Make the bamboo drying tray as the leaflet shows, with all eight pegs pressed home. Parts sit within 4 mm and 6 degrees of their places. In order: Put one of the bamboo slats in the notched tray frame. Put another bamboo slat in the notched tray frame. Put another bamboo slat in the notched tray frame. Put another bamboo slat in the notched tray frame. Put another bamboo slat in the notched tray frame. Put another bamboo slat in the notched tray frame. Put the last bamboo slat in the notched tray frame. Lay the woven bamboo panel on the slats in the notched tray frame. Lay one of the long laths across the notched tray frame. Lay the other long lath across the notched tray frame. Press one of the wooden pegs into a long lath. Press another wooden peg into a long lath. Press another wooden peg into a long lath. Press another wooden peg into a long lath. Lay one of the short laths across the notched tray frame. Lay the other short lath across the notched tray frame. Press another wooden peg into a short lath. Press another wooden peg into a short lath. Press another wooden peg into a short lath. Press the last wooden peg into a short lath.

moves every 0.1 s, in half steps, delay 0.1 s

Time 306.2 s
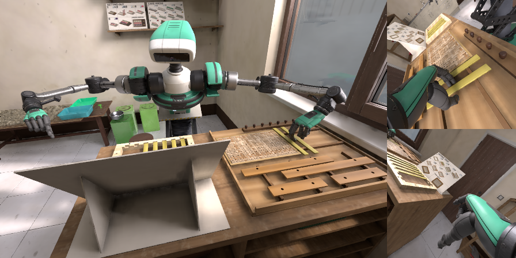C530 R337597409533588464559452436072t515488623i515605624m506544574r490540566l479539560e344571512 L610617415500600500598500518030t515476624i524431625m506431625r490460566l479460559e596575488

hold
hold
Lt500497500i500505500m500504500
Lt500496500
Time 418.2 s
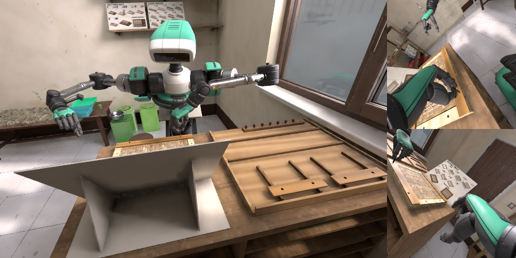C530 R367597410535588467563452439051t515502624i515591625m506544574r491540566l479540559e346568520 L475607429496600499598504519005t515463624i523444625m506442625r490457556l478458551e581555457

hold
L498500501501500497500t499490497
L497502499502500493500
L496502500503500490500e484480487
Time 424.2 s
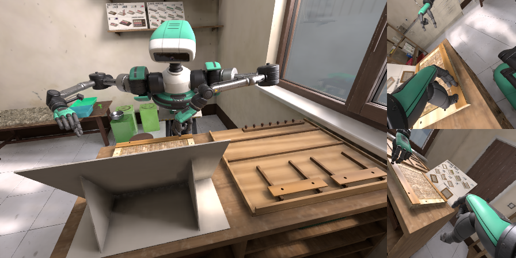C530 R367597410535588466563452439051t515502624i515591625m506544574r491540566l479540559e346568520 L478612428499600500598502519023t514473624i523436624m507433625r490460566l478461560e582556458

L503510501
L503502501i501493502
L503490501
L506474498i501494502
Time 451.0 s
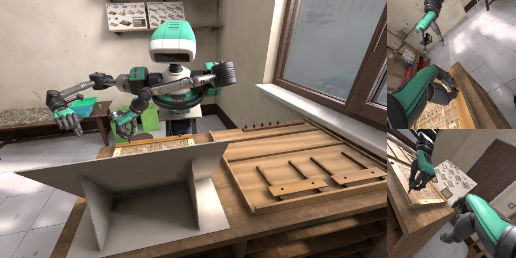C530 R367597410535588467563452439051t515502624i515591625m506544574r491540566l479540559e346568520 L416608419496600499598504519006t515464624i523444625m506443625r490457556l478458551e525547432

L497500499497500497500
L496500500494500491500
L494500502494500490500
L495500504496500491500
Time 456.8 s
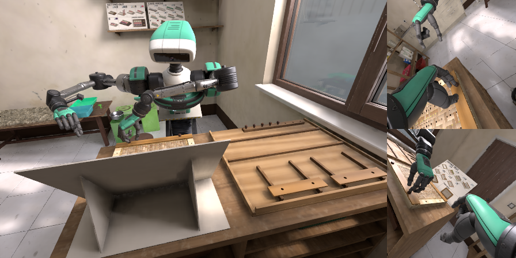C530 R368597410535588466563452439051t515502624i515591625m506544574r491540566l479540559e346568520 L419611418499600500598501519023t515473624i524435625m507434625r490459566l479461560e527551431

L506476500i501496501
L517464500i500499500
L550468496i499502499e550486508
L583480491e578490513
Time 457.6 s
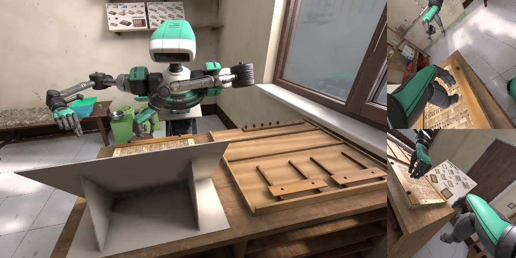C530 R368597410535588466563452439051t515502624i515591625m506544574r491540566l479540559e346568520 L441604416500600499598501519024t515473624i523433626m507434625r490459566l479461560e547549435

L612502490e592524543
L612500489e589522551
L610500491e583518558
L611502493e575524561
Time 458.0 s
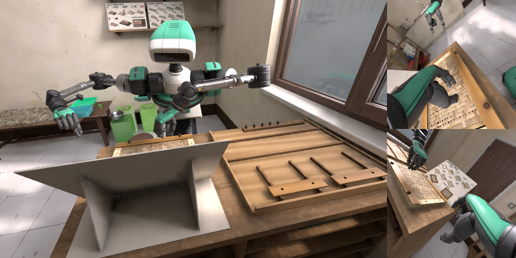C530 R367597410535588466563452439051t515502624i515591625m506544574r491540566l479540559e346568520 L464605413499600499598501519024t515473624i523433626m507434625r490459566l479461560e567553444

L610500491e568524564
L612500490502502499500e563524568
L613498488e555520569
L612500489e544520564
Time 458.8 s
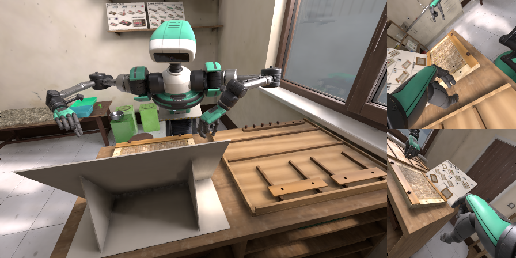C530 R367597410535588467563452439051t515502624i515591625m506544574r491540566l479540559e346568520 L510605410499600500598501518024t515473624i523433626m507434625r490459566l479461560e592562473

L605500538502496499500
L604500545500496500500
L601502549500496500500
L601502549502496499500
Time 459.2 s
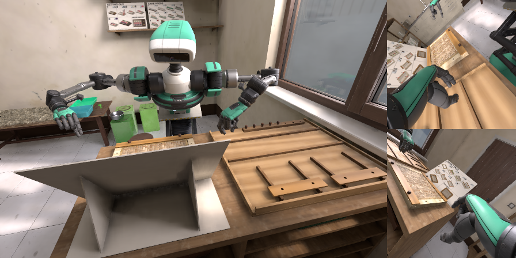C530 R368597410535588467563452439051t515502624i515591625m506544574r491540566l479540559e346568520 L532605417499600499598501521024t515473624i523433626m507434625r490459566l479461560e597566491

L601502549502494499500
L601500549
L601500549501496497500e494516567
L602500546501496497500e491520559
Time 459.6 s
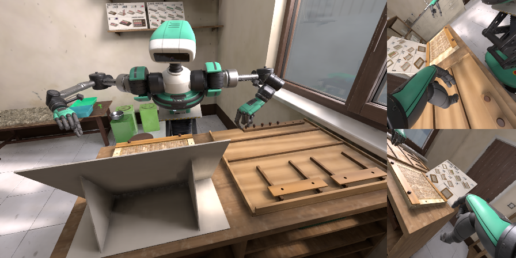C530 R367597410535588466563452439051t515502624i515591625m506544574r491540566l479540559e346568520 L553605428499600499597501524024t515473624i523433626m507434625r490459566l479461560e598569510

L602500546502494499500
L602498548
L603500550502496499500
L602500548502496499500
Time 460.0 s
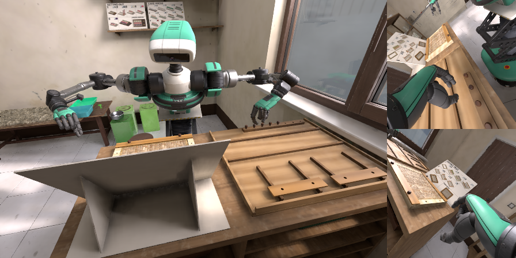C530 R368597410535588466563452439051t515502624i515591625m506544574r491540566l479540559e346568520 L574605438499600499596501527024t515473624i523433626m507434625r490459566l479461560e595572522

L599502545502496499500e492508524
L594502543501496497500e495508510
L578506536501496497500
L561514530
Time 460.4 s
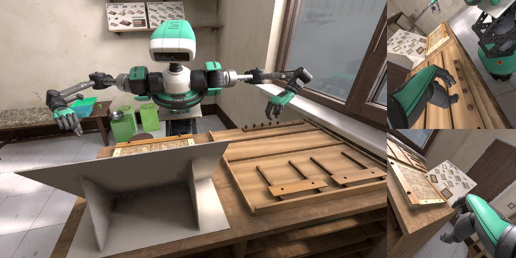C530 R368596410535588466563452439051t515502624i515591625m506544574r491540566l479540559e346567520 L595605447499600499595501530024t515473624i523433626m507434625r490459566l479461560e593573527

L536518516502498499500
L516522509
L505514502
hold
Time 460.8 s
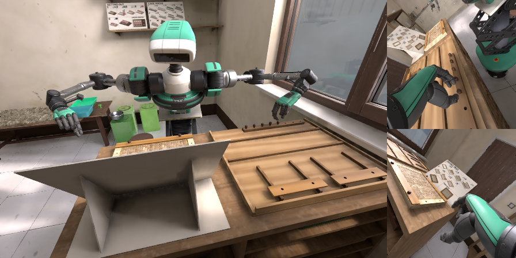C530 R368597410535588466563452439051t515502624i515591625m506544574r491540566l479540559e346568520 L603609451499600500595501532024t515473624i523433626m507434625r490459566l479461560e593574528

hold
hold
hold
L499514503
L500526506
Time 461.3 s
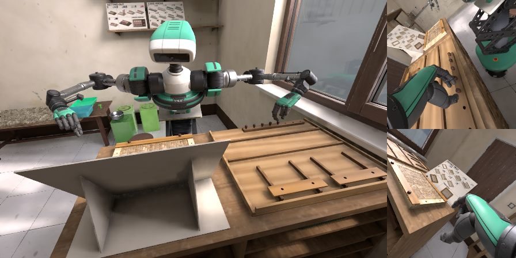C530 R368597410535588467563452439051t515502624i515591625m506544574r491540566l479540559e346568520 L603609451500600500595500532024t515473624i523433626m507434625r490459566l479461560e593574528

L502526506
L501516502
L500508500
L500504500
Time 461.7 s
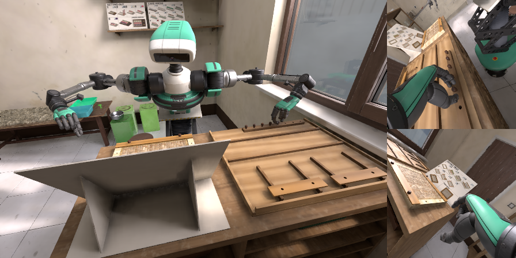C530 R368597410535588467563452439051t515502624i515591625m506544574r491540566l479540559e346568520 L603614452500600500595500532024t515473624i523433626m507434625r490459566l479461560e592574530

hold
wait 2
Lt500495500i500506500m500505500
hold
Lt500495500i500506500m500505500
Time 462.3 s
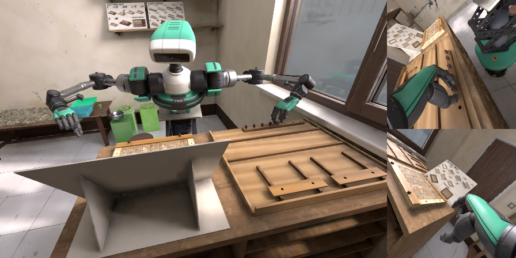C530 R368597410535588467563452439051t515502624i515591625m506544574r491540566l479540559e346568520 L604614452500600500595500532022t515472624i523434626m507435625r490459566l479461560e592574530

Lt500495500i500506500m500505500
Lt500496500i500506500m500505500
Lt500495500i500506500m500505500
Lt500499500m500501500
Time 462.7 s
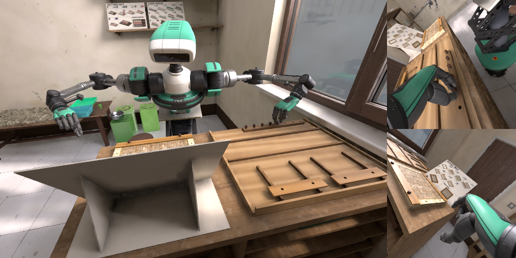C530 R368597410535588467563452439051t515502624i515591625m506544574r491540566l479540559e346568520 L604614452500600500595500532009t515466625i524442626m507441626r490459566l479461560e592574530

Lt500494498i500503498m500502498l500500499
Lt501490496i499504497m499504497r500500497l500500497
Lt501489496i499504498
Lr500500497l501500497
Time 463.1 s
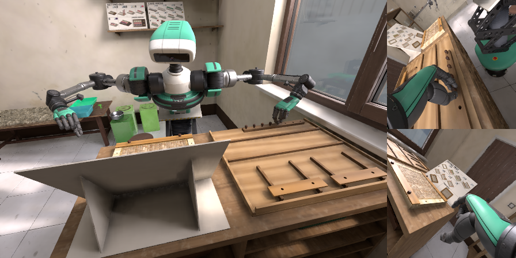C530 R367597410535588467563452439051t515502624i515591625m506544574r491540566l479540559e346568520 L604614452500600500595500532006t515465624i524444625m506443625r490459565l479461559e592574530

Li499506498r500500497l501499498
L500496500i498507498m500504499l501499498
L500490500r500500497l500500498
L500484500l500500498
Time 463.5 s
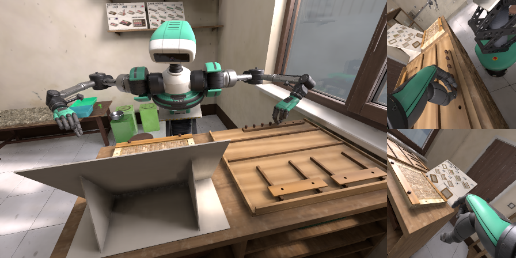C530 R368597410535588467563452439051t515502624i515591625m506544574r491540566l479540559e346568520 L604614452500600500595500532005t515463624i524444626m506443625r490460561l479460555e592574530

L500476500r500499497l500500498
L500468500t502490497l500499498
L498460501i499507497r500499498l500499498
L481456490m500505498r500499498
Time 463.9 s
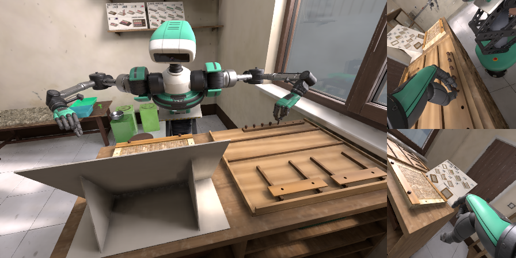C530 R368597410535588466563452439051t515502624i515591625m506544574r491540566l479540559e346568520 L604609452500600500595500532005t515464624i524444626m506443625r490459558l479460553e593573529

L452462476500498500500e503506492
L425474463500496500500
L412488455498494501500t501490497m500504498r499499499l500499499
L404498452498494501500
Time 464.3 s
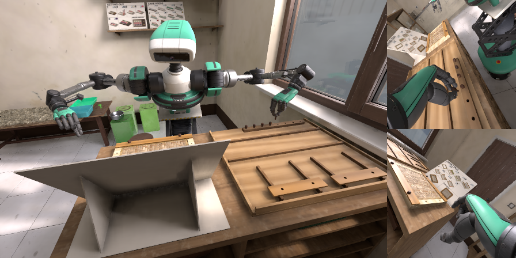C530 R368596410535588466563452439051t515502624i515591625m506544574r491540566l479540559e346567520 L595602448500600500594500533005t515464624i524444625m506443625r490458556l478459551e593574527

L401500449498494501500
L401500449499494503500
L401500451499494503500
L401500451499494503500e512494459
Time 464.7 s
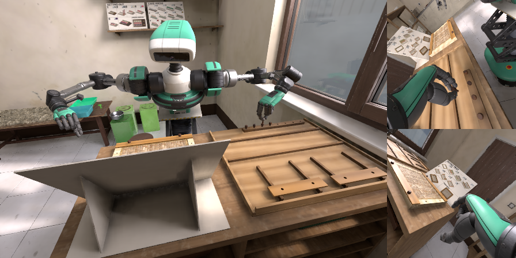C530 R368597410535588467563452439051t515502624i515591625m506544574r491540566l479540559e346567520 L574601437500600500593500537005t515464624i524444625m506443625r490457556l478458550e595572523

L401500451499494503500e512494448
L401500449498494501500e511492440
L401500449498494501500
L399500449499494503500
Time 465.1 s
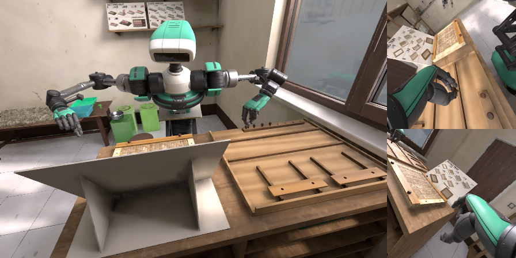C530 R368597410535588467563452439051t515502624i515591625m506544574r491540566l479540559e346568520 L554601426500600500591501541005t515464624i524444625m506443625r490457556l478458550e597570512

L400498447499494503500
L400498447496494501500
L400500447496494501500
L401500449498494501500e483478408
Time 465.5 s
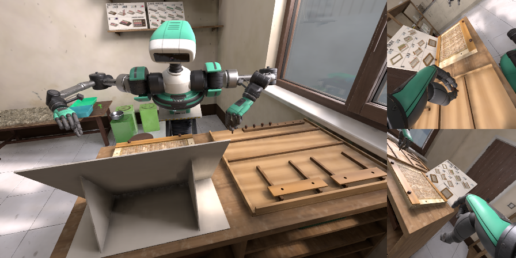C530 R368597410535588466563452439051t515502624i515591625m506544574r491540566l479540559e346568520 L533601415499600500589501545005t515464624i524444625m506443625r490457556l478458550e598567495

L401498449499494503500e474474405
L401498449496494501500
L401502449498494501500
L402500448499494503500
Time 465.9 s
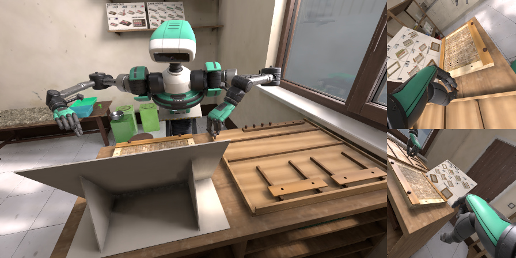C530 R367597410535588466563452439051t515502624i515591625m506544574r491540566l479540559e346568520 L512601405498600499588502548005t515464624i524445625m506443625r490457556l478458550e592562475

L402500448499494503500
L401500449496494501500e438478419
L399500449496494501500e428478421
L401500449498494501500e421482425
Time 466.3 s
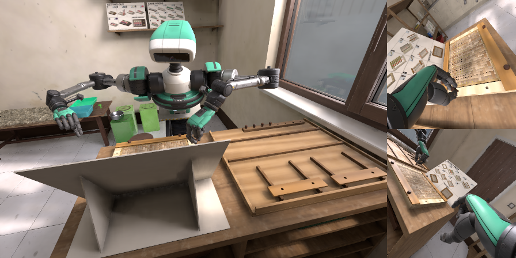C530 R368597410535588467563452439051t515502624i515591625m506544574r491540566l479540559e346568520 L491601394498600499586502552005t515464624i524445625m506443625r490457556l478458550e581558456

L401502449498494501500e417488431
L402500448496494501500e414490439
L402500446496494501500e410496445
L400500447499494503500e404496452
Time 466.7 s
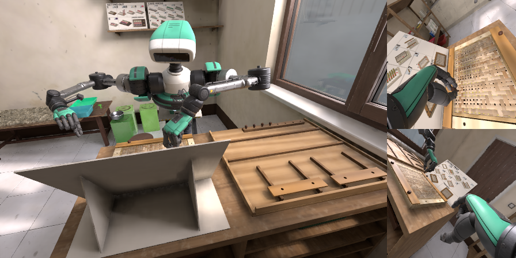C530 R367597410535588467563452439051t515502624i515591625m506544574r491540566l479540559e346568520 L470601383498600498584503555005t515464624i524445625m506443625r490457556l478458550e564555441

L401500449499494503500e398496458
L401500449496494501500
L402502448496494501500
L405502449498494501500
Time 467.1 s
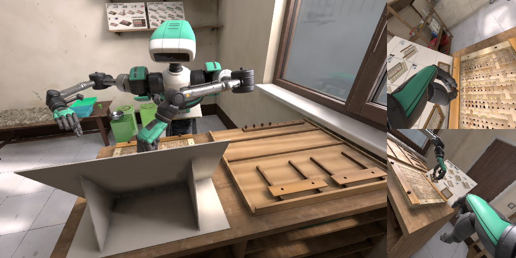C530 R367597410535588466563452439051t515502624i515591625m506544574r491540566l479540559e346568520 L449601373497600498581504558005t515464624i524445625m506443625r490457556l478458550e542555432

L408500450498494501500
L421506458496494501500
L440518468
L463528478
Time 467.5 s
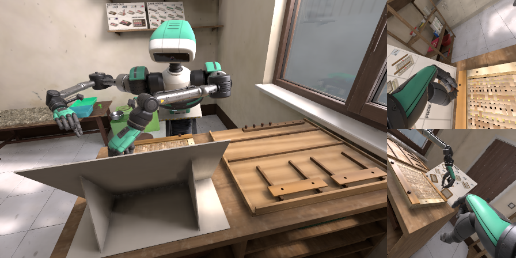C530 R367597410535588467563452439051t515502624i515591625m506544574r491540566l479540559e346568520 L430602363497600498579504561005t515464624i524445625m506443625r490457556l478458550e518558430

L485530489498498501500
L499522496
L502510499
hold
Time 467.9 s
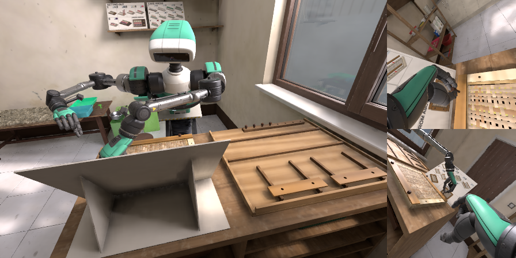C530 R367597410535588467563452439051t515502624i515591625m506544574r491540566l479540559e346568520 L425607360496600497578505562005t515464624i524445625m506443625r490457556l478458550e511562430

hold
hold
hold
L499500498501500497500
L499502496
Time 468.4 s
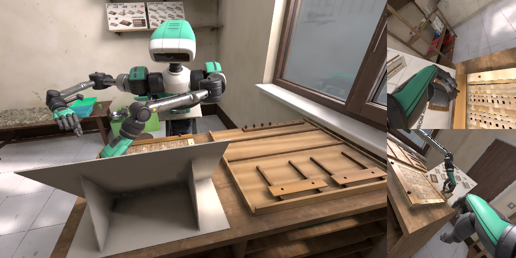C530 R367597410535588467563452439051t515502624i515591625m506544574r491540566l479540559e346568520 L425607360496600497578505562005t515464624i524445625m506443625r490457556l478458550e511562430

L497504497503500497500
hold
L498502501501500497500
L500502500
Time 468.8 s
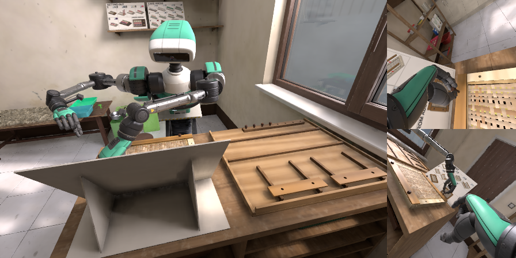C530 R367597410535588467563452439051t515502624i515591625m506544574r491540566l479540559e346568520 L425608359498600499578502562005t515464624i524445625m506443625r490457556l478458550e508563431

L500502500
hold
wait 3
L500502500
L501504502
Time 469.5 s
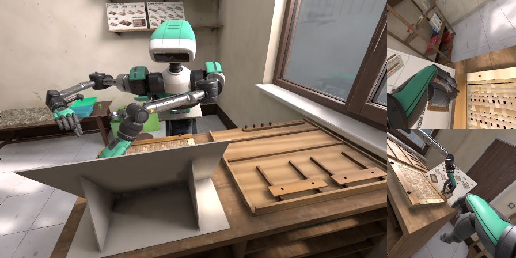C530 R367597410535588467563452439051t515502624i515591625m506544574r491540566l479540559e346568520 L425609359499600499578502562005t515464624i524445625m506443625r490457556l478458550e507563431

L499508503
L501506502
L500504500
hold
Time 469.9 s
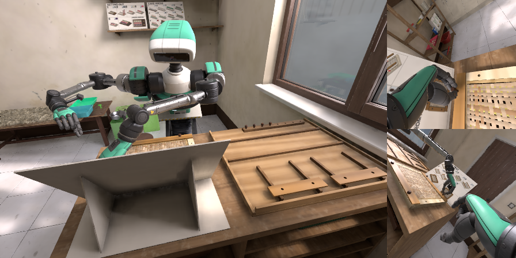C530 R367597410535588467563452439051t515502624i515591625m506544574r491540566l479540559e346568520 L425610360499600499578502562005t515464624i524445625m506443625r490457556l478458550e507564431

hold
hold
L500502500e500494500
L500506500
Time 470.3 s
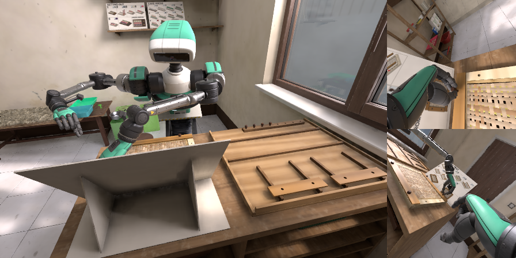C530 R367597410535588467563452439051t515502624i515591625m506544574r491540566l479540559e346568520 L425610359499600499578502562005t515464624i524445625m506443625r490457556l478458550e507564431

L500510500
L500510500
Lt502490497i498507498
hold
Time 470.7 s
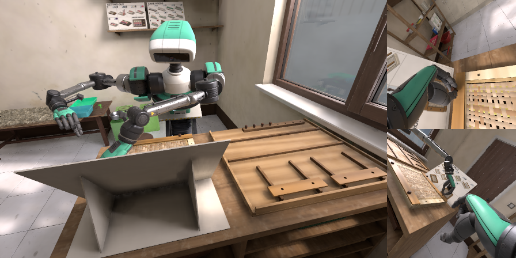C530 R368597410535588466563452439051t515502624i515591625m506544574r491540566l479540559e346568520 L425611359499600498578502562005t515464624i524445625m506443625r490457556l478458550e507563431

L500506500
hold
Lt501492498i498505498m500503499
Lt500497499i499502499m500501499
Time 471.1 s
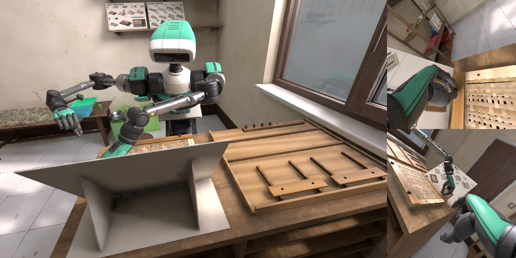C530 R367597410535588467563452439051t515502624i515591625m506544574r491540566l479540559e346568520 L425612359499600499578502562005t515464624i524445626m506443625r490457556l478458550e507564431

Lt500501500i500499500m500499500
Lt500501500
Lt500502500i500498500m500498500
Lt500502500i500498500m500497500
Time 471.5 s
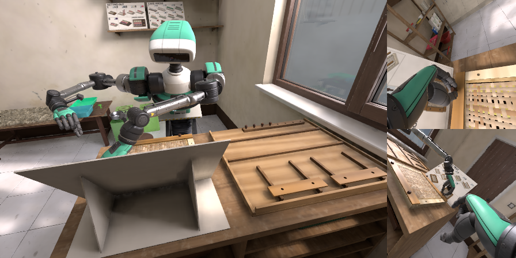C530 R367597410535588467563452439051t515502624i515591625m506544574r491540566l479540559e346568520 L425612359499600499578502562008t515466624i524443626m506442625r490457556l478458550e507564431

Lt500506500i500493500m500494500r500501502l500501501
L501500502t500506500i500490499m500493500r501503503l501503503
Li500493500r500502506l500501504
Lr500501504l500500505
